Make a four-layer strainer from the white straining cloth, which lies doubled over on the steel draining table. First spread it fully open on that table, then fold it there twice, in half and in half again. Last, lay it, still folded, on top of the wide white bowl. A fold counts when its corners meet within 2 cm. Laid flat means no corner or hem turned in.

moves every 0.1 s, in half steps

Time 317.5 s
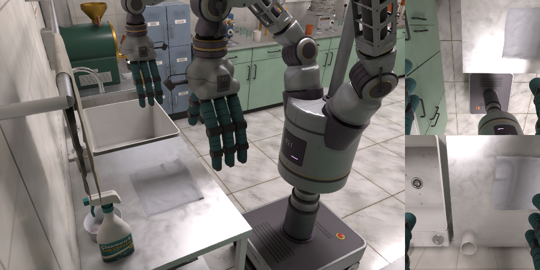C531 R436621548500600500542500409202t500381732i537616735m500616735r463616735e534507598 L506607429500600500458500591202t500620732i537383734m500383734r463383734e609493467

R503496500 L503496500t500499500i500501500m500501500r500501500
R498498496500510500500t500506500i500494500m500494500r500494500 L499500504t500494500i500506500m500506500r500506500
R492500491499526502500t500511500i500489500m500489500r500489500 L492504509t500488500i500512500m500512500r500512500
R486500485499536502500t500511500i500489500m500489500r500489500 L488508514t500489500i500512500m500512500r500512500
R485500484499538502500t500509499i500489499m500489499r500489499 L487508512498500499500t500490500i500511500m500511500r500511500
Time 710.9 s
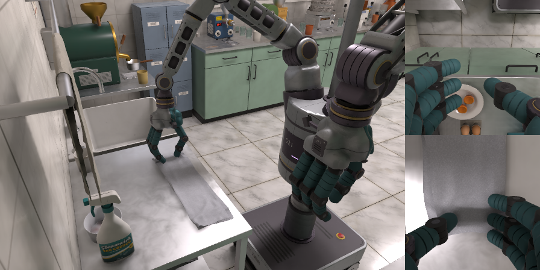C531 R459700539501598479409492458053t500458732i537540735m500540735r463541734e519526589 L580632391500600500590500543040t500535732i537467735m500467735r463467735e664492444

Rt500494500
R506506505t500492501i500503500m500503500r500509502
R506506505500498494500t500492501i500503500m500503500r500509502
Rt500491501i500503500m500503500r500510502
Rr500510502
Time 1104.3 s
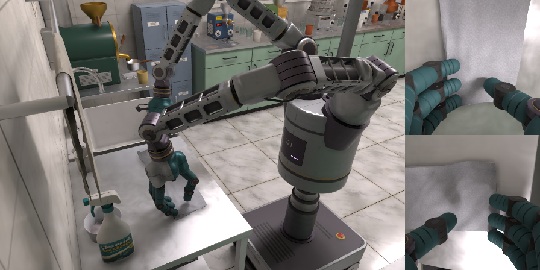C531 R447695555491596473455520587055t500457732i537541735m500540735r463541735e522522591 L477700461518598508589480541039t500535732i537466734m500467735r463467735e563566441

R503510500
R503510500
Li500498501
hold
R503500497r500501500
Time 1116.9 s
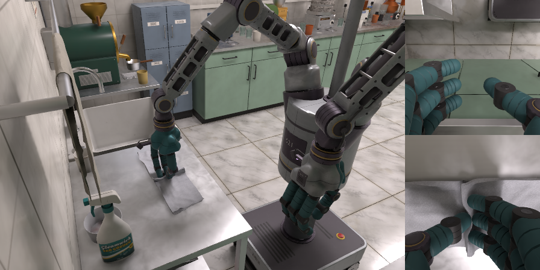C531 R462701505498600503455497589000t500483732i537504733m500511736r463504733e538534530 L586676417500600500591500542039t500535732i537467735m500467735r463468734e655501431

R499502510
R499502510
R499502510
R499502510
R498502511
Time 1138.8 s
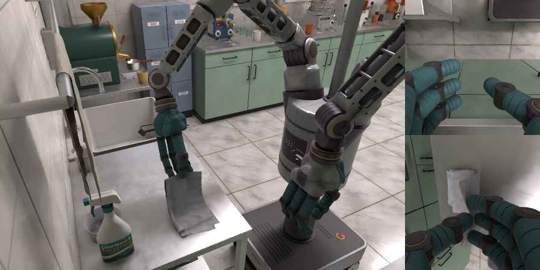C531 R480669468521587454464550579000t500486732i537505732m500514737r463502732e533520552 L586676417500600500591500542039t500535732i537467735m500467735r463468734e655501431

R522428471502498501500
R523428467504498501500
R526428461504500501500
R527430460506500502500
R527434463507498504500
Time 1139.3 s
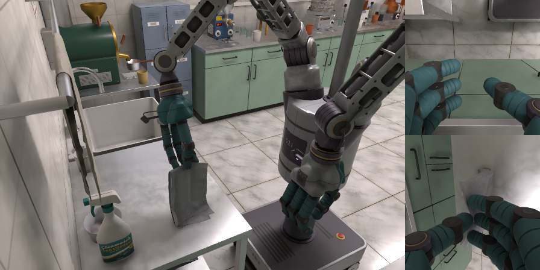C531 R487651459519589458463546580000t500486732i537505732m500514737r463502732e545511549 L586676417500600500591500542039t500535732i537467735m500467735r463468734e655501431

R527438463509498502500
R526442464507498504500
R527442465509494505500e544492461
R530442465511488509500
R530446465514482512500
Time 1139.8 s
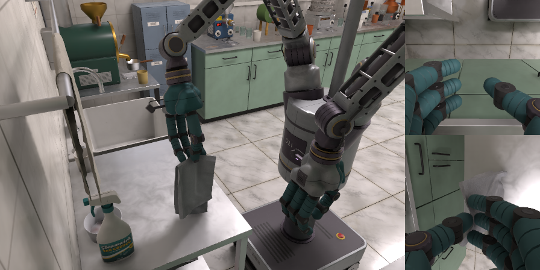C531 R494636449516593467456537582000t500486732i537505732m500515737r463502732e557506541 L586676417500600500591500542039t500535732i537467735m500467735r463468734e655501431

R526454470515480516500
R521468476514478515500
R517484483508474512500
R511494491505470510500
R508496494501470508500
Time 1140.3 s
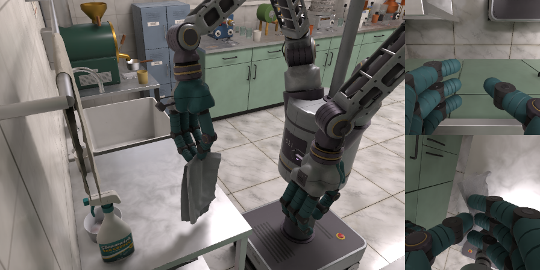C531 R498631444511597478434523571000t500487731i537505732m500515737r463502732e565506534 L586676417500600500591500542039t500535732i537467735m500467735r463468734e655501431

R507494495498468506500
R508494497498466506500
R507494498498466506500
R508494497499466507500
R507494498499466507500
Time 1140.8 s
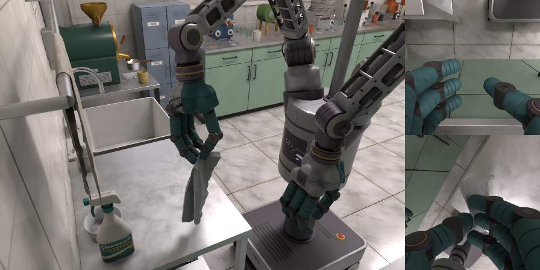C531 R500630442511597481414519547000t500487731i537505732m500515737r463502732e564506534 L586676417500600500591500542039t500535732i537467735m500467735r463468734e655501431

R507494498499464507500
R504496498499464507500
R504496498499464507500
R506496500498464509500
R506494500498462509500
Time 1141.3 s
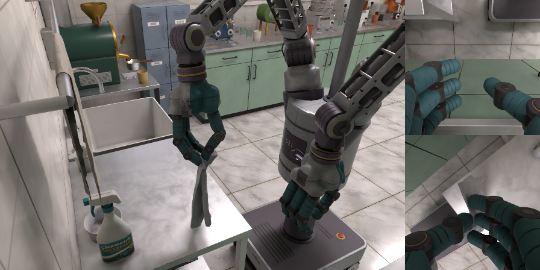C531 R500630441510598484402512515000t500487731i537505732m500515737r463502732e562507534 L586676417500600500591500542039t500535732i537467735m500467735r463468734e655501431

R507494498499462507500
R504494498499464507500
R506496500499464507500
R506496500499462507500
R506496500498462509500
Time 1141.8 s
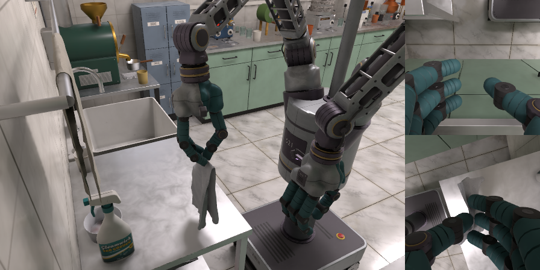C531 R502630440508599486402505480000t500487731i537505732m500515737r463502732e561508535 L586676417500600500591500542039t500535732i537467735m500467735r463468734e655501431

R507496498498464509500
R506496500499464507500
R507496498499464507500
R505496497498464506500
R507496495498464506500
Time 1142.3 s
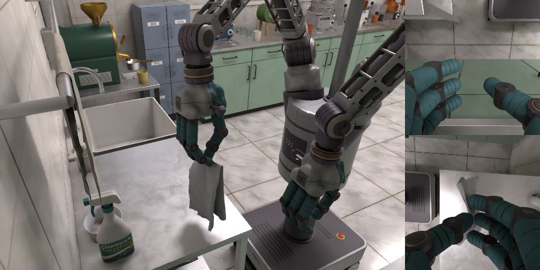C531 R503630438506599487415498448000t500487731i537505732m500515737r463502732e560507536 L586676417500600500591500542039t500535732i537467735m500467735r463468734e655501431

R505496497497466503500
R507496498497466503500
R506496500497464503500
R508496497496464505500e494508495
R505496497496464505500e495508493
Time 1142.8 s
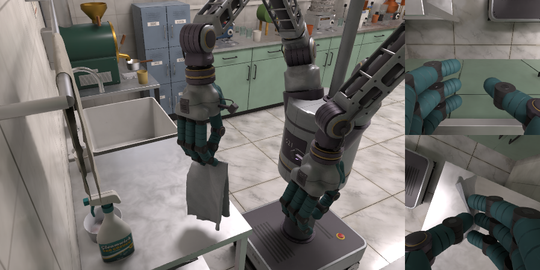C531 R504630437506599487437494423000t500487731i537505732m500515737r463502732e558508537 L586676417500600500591500542039t500535732i537467735m500467735r463468734e655501431

R507496495498464506500
R505496497498464506500
R507496498497466503500
R506496500497466503500
R507496495497464503500
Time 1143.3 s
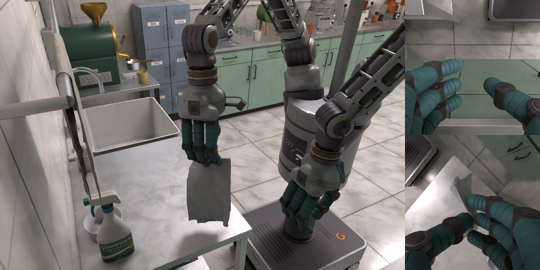C531 R506630435506599487466490407000t500487731i537505732m500515737r463502732e556509538 L586676417500600500591500542039t500535732i537467735m500467735r463468734e655501431

R507496495498464506500
R508496497498464506500
R507496498496464505500
R507496498497464503500
R505496497497464503500
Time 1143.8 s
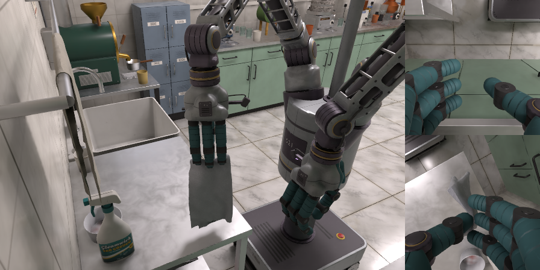C531 R507630433506599487500487401000t500487731i537505732m500515737r463502732e554510539 L586676417500600500591500542039t500535732i537467735m500467735r463468734e655501431

R507496495497464503500
R508496497496466505500
R508496497498466506500
R508496497498464506500
R505496497497464503500
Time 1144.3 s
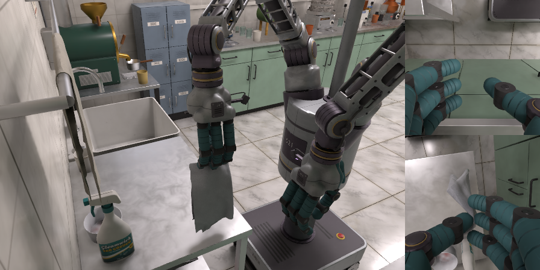C531 R509630431506599488533486407000t500487731i537505732m500515737r463502732e552512539 L586676417500600500591500542039t500535732i537467735m500467735r463468734e655501431

R504496498497472503500
hold
hold
hold
hold
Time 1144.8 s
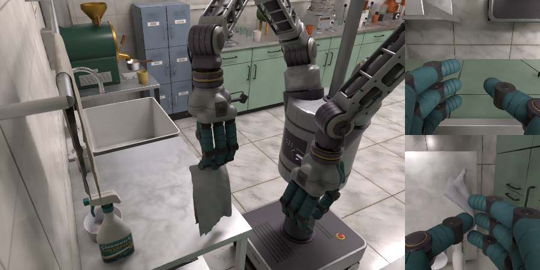C531 R509630431506599487541486410000t500487731i537505732m500515737r463502732e551512539 L586676417500600500591500542039t500535732i537467735m500467735r463468734e655501431

hold
R500496503500498500500
R500496506
hold
hold
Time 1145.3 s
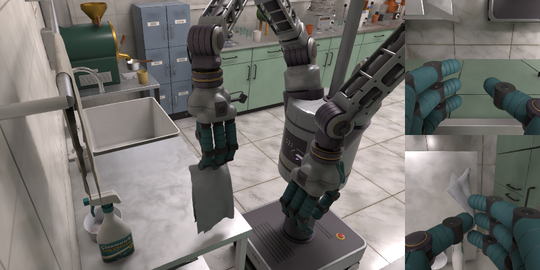C531 R509630431506599488542486410000t500487731i537505732m500515737r463502732e550512540 L586676417500600500591500542039t500535732i537467735m500467735r463468734e655501431

hold
hold
hold
hold
hold
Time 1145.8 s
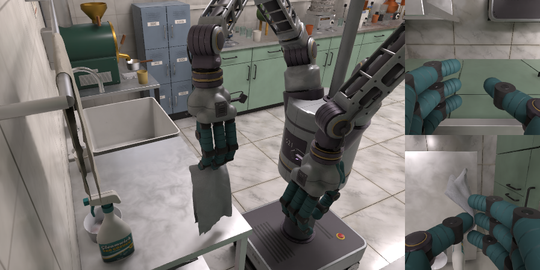C531 R509630431506599488542486410000t500487731i537505732m500515737r463502732e550512540 L586676417500600500591500542039t500535732i537467735m500467735r463468734e655501431

hold
hold
hold
hold
hold
hold
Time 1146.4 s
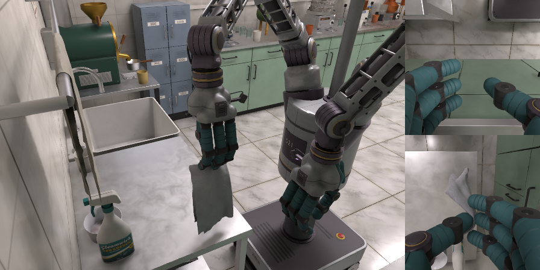C531 R509630431506599488542486410000t500487731i537505732m500515737r463502732e550512540 L586676417500600500591500542039t500535732i537467735m500467735r463468734e655501431

hold
hold
hold
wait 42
R510498485
R518498468502500501500
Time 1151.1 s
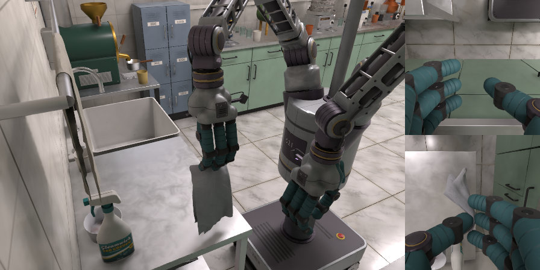C531 R510630429506599487542486410000t500487731i537505732m500515737r463501732e550513539 L586676417500600500591500542039t500535732i537467735m500467735r463468734e655501431

R521498460
R519500466503500503500
R515500476
R513500485502500501500
R507500492
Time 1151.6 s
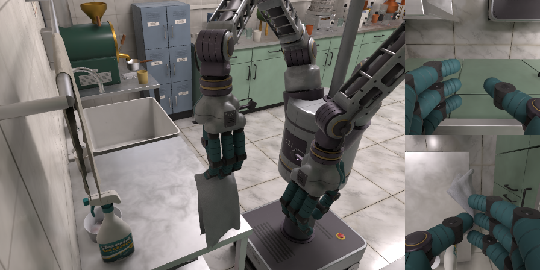C531 R514631421505599491542489410000t500487731i537505732m500515737r463501732e553517530 L586676417500600500591500542039t500535732i537467735m500467735r463468734e655501431

R503504497502500501500
R500512503
R499516507502500501500
R497520513502500504500
R497522516503500503500
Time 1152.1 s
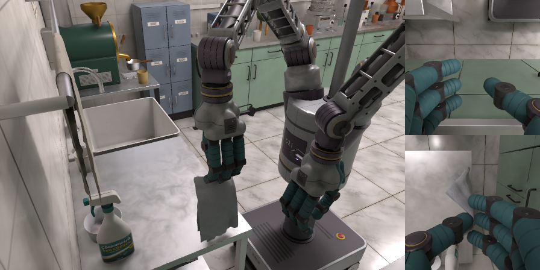C531 R513636422503600493542492410000t500487731i537505732m500515737r463501732e553519528 L586676417500600500591500542039t500535732i537467735m500467735r463468734e655501431

R493526523505500504500
R485528532507500504500
R482530545507500504500
R477530554507500504500
R476528558505500504500
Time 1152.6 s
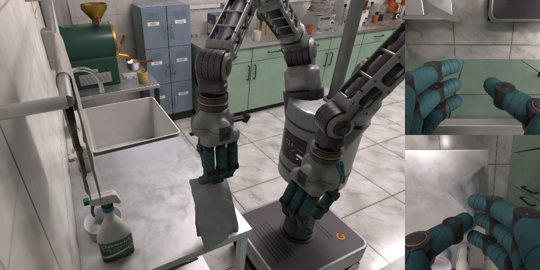C531 R508645432500600499543499409000t500487731i537505732m500515737r463501732e552519529 L586676417500600500591500542039t500535732i537467735m500467735r463468734e655501431

R474524560
R474524560
R474524560501500498500
R476526558503500500500
R476528556504500501500
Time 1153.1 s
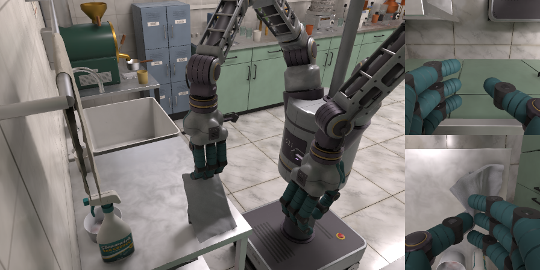C531 R501653447500600500543500410000t500487731i537505732m500515737r463501732e548516537 L586676417500600500591500542039t500535732i537467735m500467735r463468734e655501431

R477532557507500504500
R476534556512500505500
R477538554513500506500
R478540553513500506500
R478546553512500505500
